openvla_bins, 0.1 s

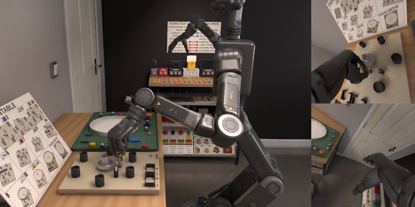R 149 -319 1690, -1 96 28, -97 -8 23, 96, tips 15 -12 123, 21 106 124, 4 106 125, -13 107 122, -28 104 102. L -133 181 964, -1 96 28, 84 -15 53, 6, tips 16 -30 124, 16 -58 125, 6 -45 63, -10 -42 56, -22 -41 51. Base. Camera 524, 1 -96 -28

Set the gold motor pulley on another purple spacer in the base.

128 128 128 128 128 128 255 128 128 128 128 128 128 128 128 128 128 128 128 128 128 128 128 129 129 128 128 128 0 128 128 128 128 128 128 128 128 128 128 128 128 128 128 128 128 128 128
